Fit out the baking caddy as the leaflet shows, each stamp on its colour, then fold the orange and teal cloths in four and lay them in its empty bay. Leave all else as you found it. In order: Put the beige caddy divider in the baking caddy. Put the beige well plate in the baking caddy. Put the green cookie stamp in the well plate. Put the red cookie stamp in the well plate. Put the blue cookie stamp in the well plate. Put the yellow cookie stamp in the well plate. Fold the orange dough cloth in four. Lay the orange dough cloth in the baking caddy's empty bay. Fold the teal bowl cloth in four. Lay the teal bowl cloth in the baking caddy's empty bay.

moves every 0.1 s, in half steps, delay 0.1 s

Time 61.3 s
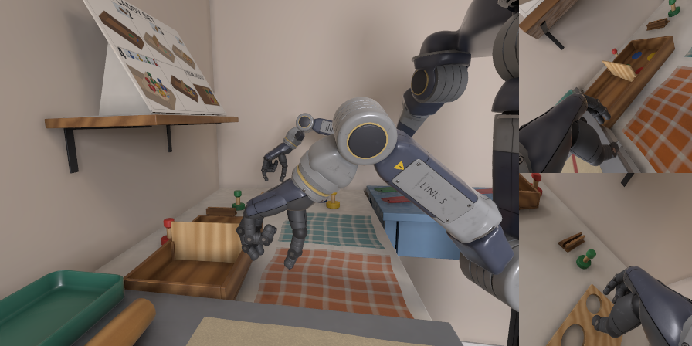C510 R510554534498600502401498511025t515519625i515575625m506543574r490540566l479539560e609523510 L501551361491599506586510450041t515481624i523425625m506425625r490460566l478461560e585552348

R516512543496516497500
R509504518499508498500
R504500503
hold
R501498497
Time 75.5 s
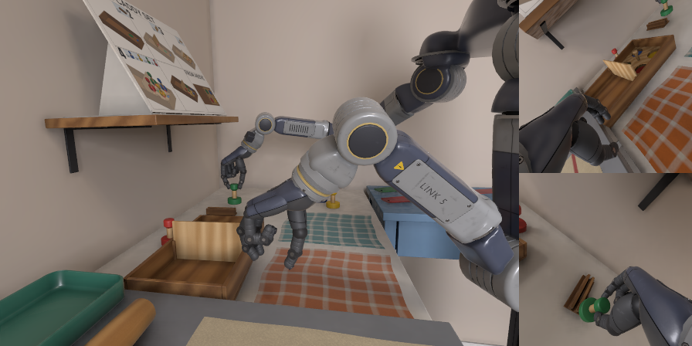C510 R472550495500600500402500521013t515525624i516562625m506544567r490540559l479540553e573513502 L501551361491599506586510450041t515481624i523425625m506425625r490460566l478461560e585552348

R485476399m500500497r500501498l500501498
R484486397
R485494394
R484498392m500501499r499501499l500501499e455490457
R484498392e453486454
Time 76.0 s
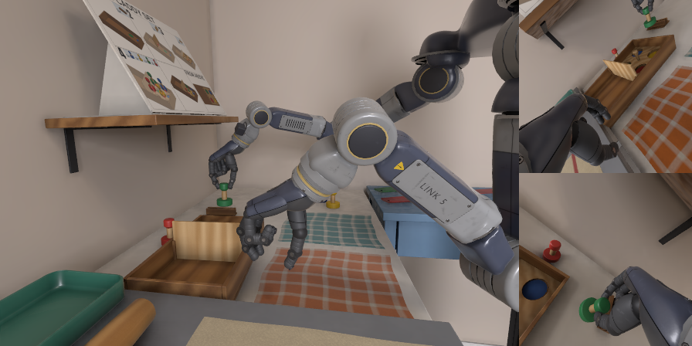C510 R467546467500600500402500521013t515525624i516562625m506544564r490541557l478541551e562511493 L501551361491599506586510450041t515481624i523425625m506425625r490460566l478461560e585552348

R485498394e453488447
R485498394e454488442
R483498395e456484437
R485498396e458482431
R486498402e464482431
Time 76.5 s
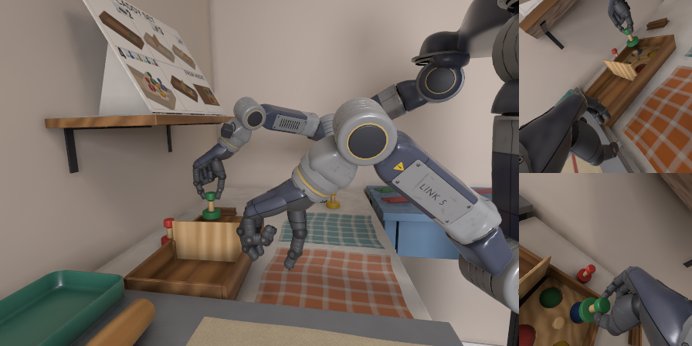C510 R462546437500600500402500521013t515525624i516562625m506545563r490542556l478542551e549507476 L501551361491599506586510451041t515481624i523425625m506425625r490460566l478461560e585552348

R490498425
R494498450
R498498477
hold
R503498501
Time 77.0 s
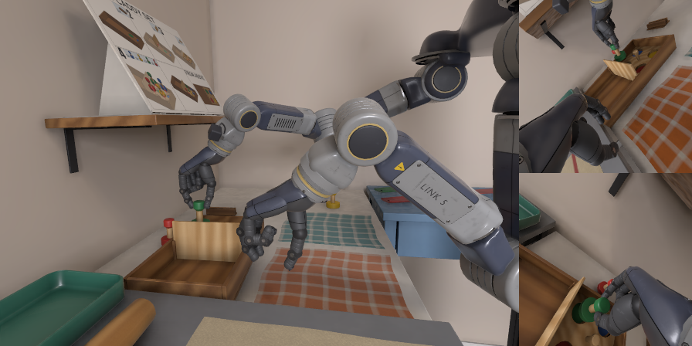C510 R459546422500600500402500521013t515525624i516562625m506545563r490542556l478542551e546505467 L501551360491599506586510451041t515481624i523425625m506425625r490460566l478461560e585552348

hold
R503500501
R501508502
R500520504499500498500
R500538504
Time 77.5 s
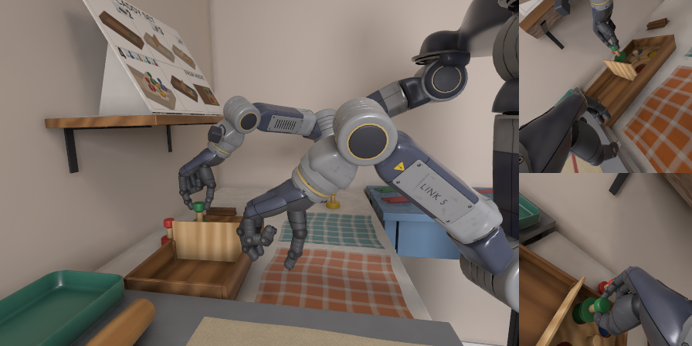C510 R459548422501600500402501521013t515525624i516562625m506545563r490542556l478542551e546506467 L501551361491599506586510451041t515481624i523425625m506425625r490460566l478461560e585552348

R501548502
R503544501
R503530501
R503520501500500500500
R503514501
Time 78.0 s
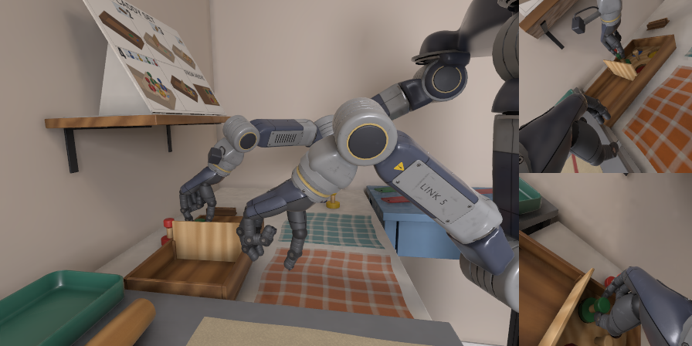C510 R459558423501600500402501521013t515525624i516562625m506545563r490542556l478542551e547510466 L501551361491599506586510451041t515481624i523425625m506425625r490460566l478461560e585552348

hold
hold
R503500501
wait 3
R503498501t500506499i500495499
Rt501500500i500499500
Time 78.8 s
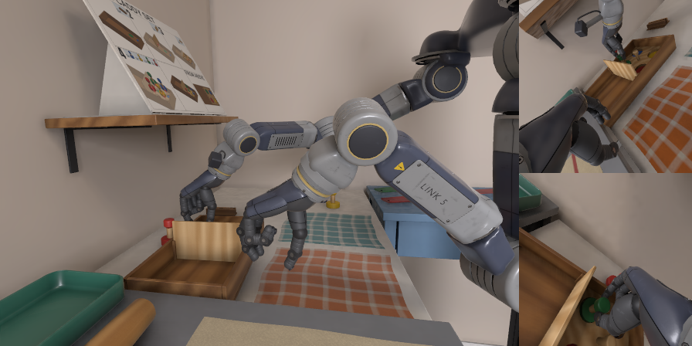C510 R459559423501600500402501521013t515525624i516562625m506545563r490542556l478542551e548511465 L501551361491599506586510451041t515481624i523425625m506425625r490460566l478461560e585552348

Rt500498500i500501500
R503496501t500497500i500502500
R502490499t500496500i500504500
R501482502t500493500i500511500m500500502r500499502l500499501
R494470505502500504500t500492500i500513500m500499505r501497503l501497503e494484505
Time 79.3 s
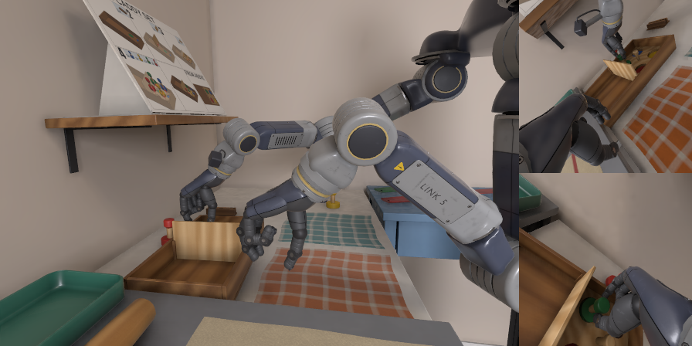C510 R459558423501600500402501521019t515521624i515566626m506545563r490542556l478542551e547510466 L501551361491599506586510450041t515481624i523425625m506425625r490460566l478461560e585552348

R483460515503500510500t500495500m500500506r500499506l500499504e492480511
R465464528504500518500m500500506r500500504l501499506
R448476540504500527500m500500506r500499503l501499505
R440494546506500531500i500501500r500500502
R440510546506500531500r500500502l500500502
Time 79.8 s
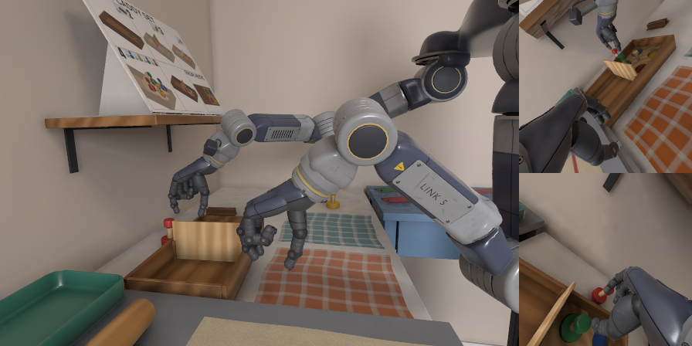C510 R448550430485599503403485521031t515515624i515578626m506544572r490540563l479539558e547508469 L501551361491599506586510451041t515481624i523425625m506425625r490460566l478461560e584552348

R455516535505500524500m500500501r500500502
R473516522503500516500r500500502l500500501
R489508510r500500502
hold
R503500501501500502500
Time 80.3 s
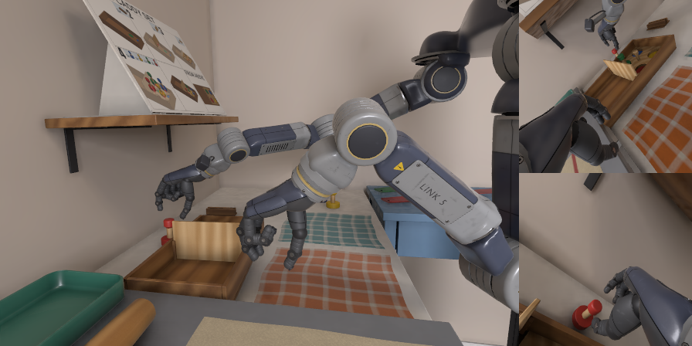C510 R439554437471595506407470520031t515515624i515579626m506544574r490540566l479539559e547509468 L501551361491599506586510451041t515481624i523425625m506425625r490460566l478461560e585552348

hold
hold
R501504502t500504500i500496500
R497514504t500505500i500495500
R495524503t500505500i500495500
